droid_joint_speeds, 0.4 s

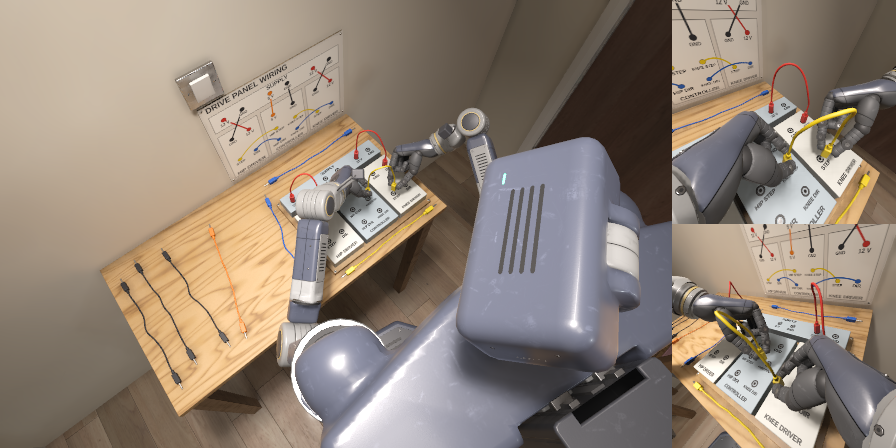R joints 34 27 -19 88 63 -100 -3, 460 -153 89, -37 63 -68, 90 42 -10, 2, tips 16 35 124, 17 57 126, 6 45 64, -10 43 57, -22 42 51. L joints 13 28 -43 94 39 -68 37, 480 -76 90, -22 -62 -75, -96 25 7, 2, tips 15 -34 124, 16 -56 126, 7 -45 63, -10 -43 56, -22 -41 51. Torso joints 553. Base. Camera 25 229 957, 41 -19 -89, -48 -88 -3

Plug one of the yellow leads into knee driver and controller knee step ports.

[0.00, 0.00, 0.00, 0.00, 0.00, 0.00, 0.00, 1.00, 0.000, 0.000, 0.000, 0.000, 0.000, 0.000, 0.000, 0.000, 0.000, 0.000, 0.000, 0.000, 0.000, 0.000, 0.000, 0.00, 0.00, 0.00, 0.00, 0.00, 0.00, 0.00, 1.00, 0.000, -0.002, -0.002, 0.000, 0.000, 0.000, 0.000, 0.000, 0.003, 0.000, 0.000, 0.003, 0.000, 0.000, 0.000, 0.000, 0.000, 0.000, 0.000]
